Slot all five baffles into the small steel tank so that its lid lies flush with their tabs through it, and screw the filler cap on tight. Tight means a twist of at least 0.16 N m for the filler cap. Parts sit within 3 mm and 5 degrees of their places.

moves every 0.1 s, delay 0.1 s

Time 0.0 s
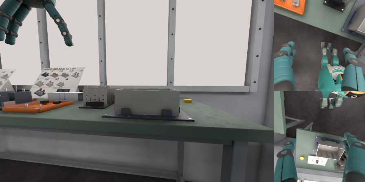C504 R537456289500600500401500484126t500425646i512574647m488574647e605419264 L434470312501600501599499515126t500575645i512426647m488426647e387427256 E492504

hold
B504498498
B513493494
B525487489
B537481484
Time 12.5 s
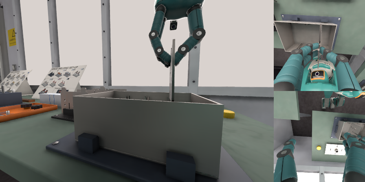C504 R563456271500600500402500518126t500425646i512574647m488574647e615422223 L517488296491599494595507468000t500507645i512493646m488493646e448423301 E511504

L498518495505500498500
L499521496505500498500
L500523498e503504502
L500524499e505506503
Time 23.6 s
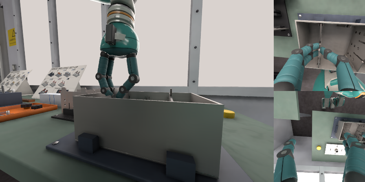C504 R563456271500600500402500518126t500425646i512574647m488574647e615422223 L488506303493600501595507468000t500508644i512494646m488494646e420430302 E511504

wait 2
Lt500487494i500511495m500511495
Lt500499500i500501500m500501500
Lt500501500i500499500m500499500
L500498501t500503500i500497500m500497500
L500492500t500503499i500497499m500497499e500494496
L500483501t500506500i500493500m500492500
L498473504500503500500t500506500i500493500m500493500
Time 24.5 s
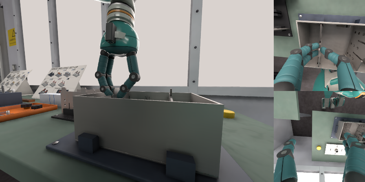C504 R563456271500600500402500518126t500425646i512574647m488574647e615422223 L488505303493600501595507468002t500511645i512492646m488492646e420429301 E511504

L494467508499508500500t500504501
L490475513499513500500t500502501
L487487517499516500500
L486496519499517499500
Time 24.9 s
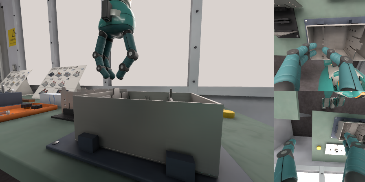C504 R563456271500600500402500518126t500425646i512574647m488574647e615422224 L486493307493600501590507458014t500516645i512485646m488485646e416427298 E511504

L486499520499518499500e487507498
L486500520500518500500e489506498
L486500520500518500500e489507499
L486501520499518500500
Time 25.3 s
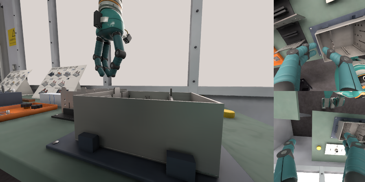C504 R563456271500600500402500518126t500425646i512574647m488574647e615422224 L480491315495600502576505435015t500517645i512484646m488484646e410430298 E511504

L486501520499519499500
L486501520499519499500
L486500519500518500500
L486500519500518500500
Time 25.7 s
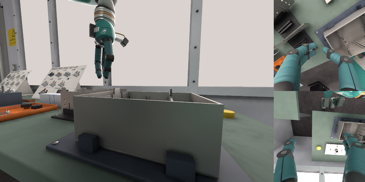C504 R563456271500600500402500518126t500425646i512574647m488574647e615422223 L474492323496600502557504418015t500517645i512484646m488484646e405434298 E511504

L486500520499518499500
L485500520499518499500
L485500519499518500500e496503499
L486500519499518500500
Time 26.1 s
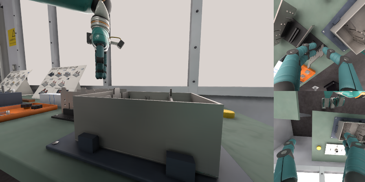C504 R563456271500600500402500518126t500425646i512574647m488574647e615422223 L468492332498600502533502406015t500517645i512484646m488484646e402438298 E511504

L487500519500518499500
L486500520500518499500
L485501520499518500500
L486501520499518500500
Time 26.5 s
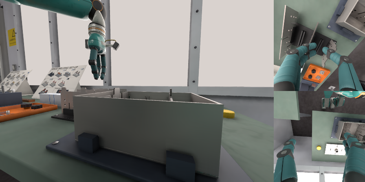C504 R563456271500600500402500518126t500425646i512574647m488574647e615422223 L461491341499600501503501400015t500517645i512484646m488484646e401440298 E511504

L487503519500518500500
L488511517500517499500
L489520514499514499500
L493524509500508500500
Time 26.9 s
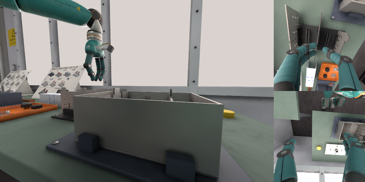C504 R563456271500600500402500518126t500425646i512574647m488574647e615422223 L455493349500600500479500402015t500517645i512484646m488484646e400443299 E511504

L498525503e499506502
L500522500e499504501
L500517500500500500500e499504501
L500510500
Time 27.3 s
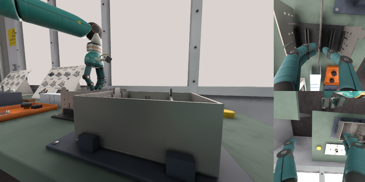C504 R563456271500600500402500518126t500425646i512574647m488574647e615422224 L453503352500600500469500405015t500517645i512484646m488484646e400446300 E511504

hold
hold
hold
L500498500t500495500i500504500m500504500
L499498500501501500500
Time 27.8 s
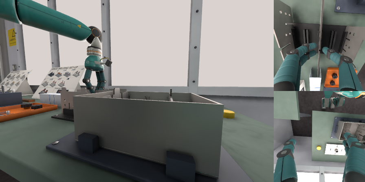C504 R563456271500600500402500518126t500425646i512574647m488574647e615422223 L453507352500600500469500405015t500517645i512484646m488484646e400447300 E511504

Lt500495500m500504500
L500500500500500500500t500495500i500504500m500505500
Lt500495500i500504500
L500500500t500495500i500504500m500504500
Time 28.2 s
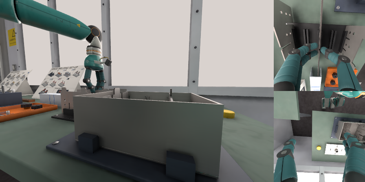C504 R563456271500600500402500518126t500425646i512574647m488574647e615422223 L453506352500600500468500405006t500511645i512488646m488488646e399447300 E511504

Lt500495500i500504500m500505500
Lt500500499i500502500m500501500
Lt500489494i500508496m500508496
Lt500479487i500516492m500516491
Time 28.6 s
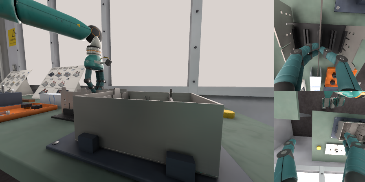C504 R563456271500600500402500518126t500425646i512574647m488574647e615422223 L453506352500600500468500405001t500509646i512491647m488491647e399447300 E511504

L500499500t500471481i500522488m500522488
L500491500t500472482
L500480500t500473483
L501464500t500474483
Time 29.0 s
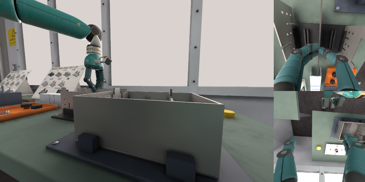C504 R563456271500600500402500518126t500425646i512574647m488574647e615422223 L453504352500600500468500405000t500506644i512492646m488493646e399447300 E511504

L502452498
L507448492
L514452484e508480495
L522463474501500501500e507482495
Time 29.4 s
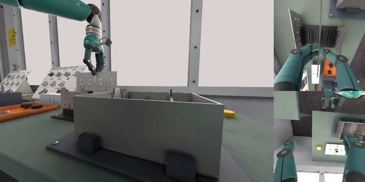C504 R563456271500600500402500518126t500425646i512574647m488574647e615422223 L455484350500600500468500405000t500506644i512492646m488493646e401441299 E511504

L528475465e506484495
L532487461501500501500
L533495459501500500500
L534499458501500500500
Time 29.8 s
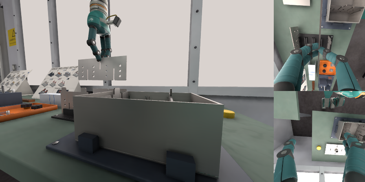C504 R563456271500600500402500518126t500425646i512574647m488574647e615422223 L467476334499600503468502405000t500506644i512492646m488493646e404434297 E511504

L534499458501500500500
L534499458501500501500e518486501
L534498458e522483500
L534499458501500500500
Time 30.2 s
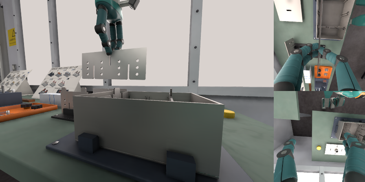C504 R563456271500600500402500518126t500425646i512574647m488574647e615422223 L482476316498600505468504405000t500506644i512492646m488493646e410430297 E511504

L534499459501500500500
L533500460501500500500
L530502463501500500500e531485498
L521507474
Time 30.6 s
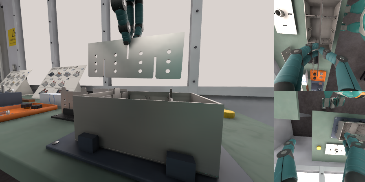C504 R563456271500600500402500518126t500425646i512574647m488574647e615422223 L497476298497600507468506405000t500506644i512492646m488493646e423423298 E511504

L510511487500500500500
L502508497
L500502500
hold
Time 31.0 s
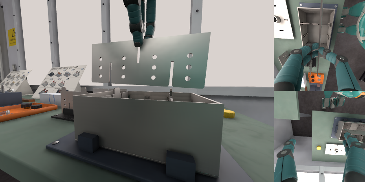C504 R563456271500600500402500518126t500425646i512574647m488574647e615422223 L501480293497600507468506405000t500506644i512492646m488493646e429421298 E511504

hold
hold
L499504501
L499510501501500500500
L500511501
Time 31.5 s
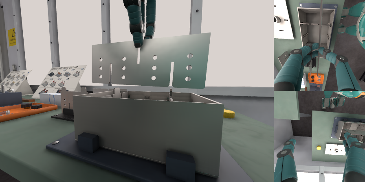C504 R563456271500600500402500518126t500425646i512574647m488574647e615422223 L501481293497600507468506405000t500506644i512492646m488493646e429422299 E511504

L500509500
L501506499
L502504499
L502504500
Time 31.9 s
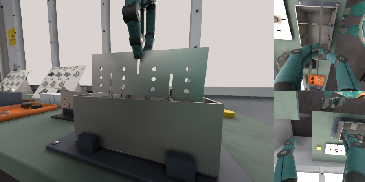C504 R563456271500600500402500518126t500425646i512574647m488574647e615422223 L501485293497600508468507405000t500506644i512492646m488493646e429423300 E511504

L500506500
L498510500499500499500
L497513501499500497500t500475484i500521488m500522488e492505502
L497517501499500497500e492506503
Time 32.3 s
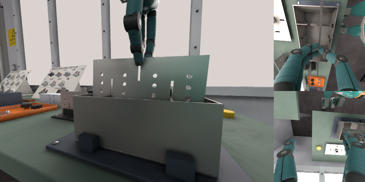C504 R563456271500600500402500518126t500425646i512574647m488574647e615422223 L501489293497600507468506405000t500506644i512492646m488493646e429425301 E511504

L498521500499500497500e494509505
L499524500e498511506
L499523500e502510506
L500519500e503508505
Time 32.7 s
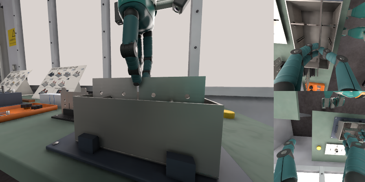C504 R563456271500600500402500518126t500425646i512574647m488574647e615422223 L501498293501600506468506405000t500506644i512493646m488493646e427429303 E511504

L500515500e502506504
L500510500e502504503
L500505500e501501501
L500503500
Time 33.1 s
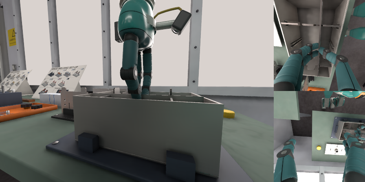C504 R562456271500600500402500518126t500425646i512574647m488574647e615422223 L501506293501600506469506405000t500506644i512493646m488493646e428432305 E511504

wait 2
R500500500 Lt500487493i500511495m500511495
Lt500499500i500501500m500501500
Lt500502500i500499500m500499500
L500499500t500503500i500497500m500497500
L500493500t500503500i500497500m500496500
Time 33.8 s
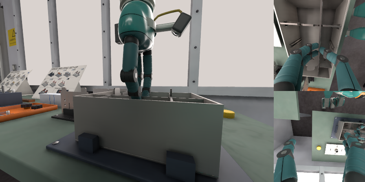C504 R562456271500600500402500518126t500425646i512574647m488574647e615422223 L501506293501600506469507405000t500508645i512491646m488491646e429432305 E511504

L499483501t500507500i500494500m500494500
L497470507t500507500
L493464516m500496500
L486474530e480498493
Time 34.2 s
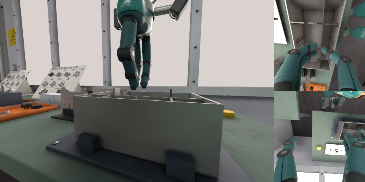C504 R563456271500600500402500518126t500425646i512574647m488574647e615422223 L500496296501600507468507405012t500515645i512486646m488486646e426430304 E511504

L480489542499500500500e478507497
L477498547498500501500e479512500
L477500548t500501501e483511500
L478500548
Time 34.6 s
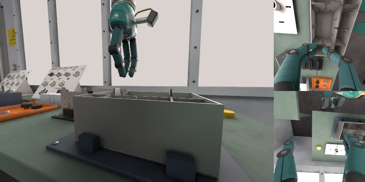C504 R562456271500600500402500518126t500425646i512574647m488574647e616422223 L491491314501600504468504405015t500517645i512485646m488484646e417432302 E511504

L478500547500500500500
L477501547499500500500
L476500548
L477500547500500501500e502506504
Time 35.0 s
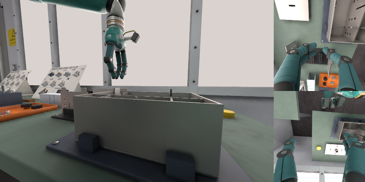C504 R563456271500600500402500518126t500425646i512574647m488574647e615422223 L481491335501600503468503405016t500517646i512485646m488484646e412437303 E511504

L478500547500500501500e506505505
L478499547500500501500e509507507
L477500547e512507508
L478500547500500500500
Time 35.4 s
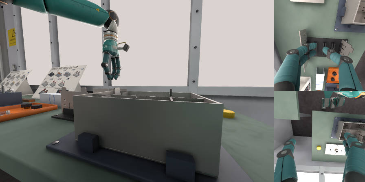C504 R563456271500600500402500518126t500425646i512574647m488574647e615422224 L470491356501600501468501405016t500517646i512485646m488484646e414440305 E511504

L479501546
L482510538500500501500
L487519527
L494525515
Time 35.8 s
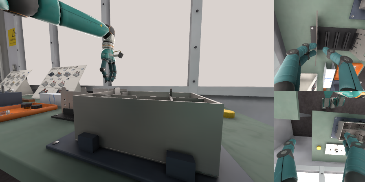C504 R563456271500600500402500518126t500425646i512574647m488574647e615422223 L462494373500600500468500405016t500517646i512485646m488484646e422445310 E511504

L498525505
L500522500
L500518500
L501510500
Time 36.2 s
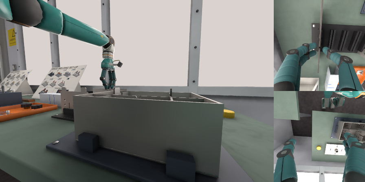C504 R562456271500600500402500518126t500425646i512574647m488574647e615422224 L461504376500600500468500405016t500517646i512485646m488484646e423450312 E511504

hold
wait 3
L500501500t500494500i500504501m500504501
L499501500499499500500
L499501500t500494500i500504500m500505500
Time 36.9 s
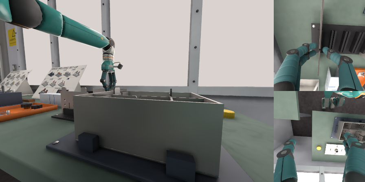C504 R563456271500600500402500518126t500425646i512574647m488574647e615422224 L461506376500600501469501405016t500517646i512485646m488484646e422451312 E511504

Lt500494500i500506500m500506500
Lt500494500i500506500m500506500
Lt500494500m500506500
Lt500498499i500501499m500502499
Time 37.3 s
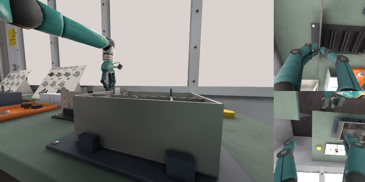C504 R563456271500600500402500518126t500425646i512574647m488574647e615422224 L460506376500600500469500405001t500509646i512491647m488491647e423451312 E511504

Lt500488493i500509495m500509495
Lt500478487i500517491m500517491
Lt500471481i500523488m500523487
L500498500t500473482
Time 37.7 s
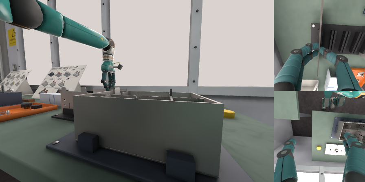C504 R563456271500600500402500518126t500425646i512574647m488574647e615422223 L461507376500600500469500405000t500507645i512492646m488492646e423451312 E511504

L500491500i500522488
L500481500m500523488
L501466499
L502454497
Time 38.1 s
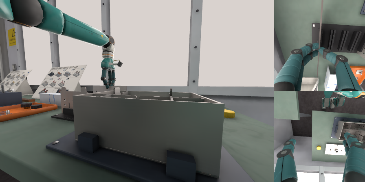C504 R563456271500600500402500518126t500425646i512574647m488574647e615422223 L460501376500600500469500405000t500506645i512493646m488492646e423450312 E511504

L505449492
L509452485e505475491
L516462474501500500500e495476489
L521473465501500501500e488481488
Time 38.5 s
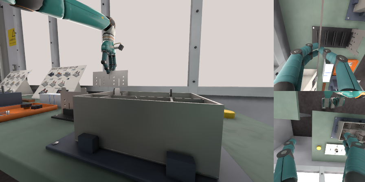C504 R562457271500600500402500518126t500425646i512574647m488574647e615422223 L464481371500600500469500405000t500506644i512493646m488492646e426441309 E511504

L524486459e486487489
L526492456501500500500e486488490
L527499455e489492492
L527499455501500501500e495492494
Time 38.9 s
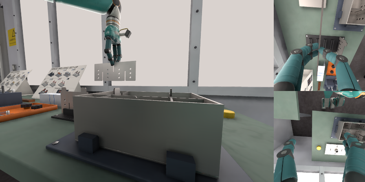C504 R563456271500600500402500518126t500425646i512574647m488574647e615422223 L474476353499600502469502405000t500506644i512493646m488492646e420434304 E511504

L527499456e500491495
L527499456e503490495
L528499455500500500500
L528499456501500500500
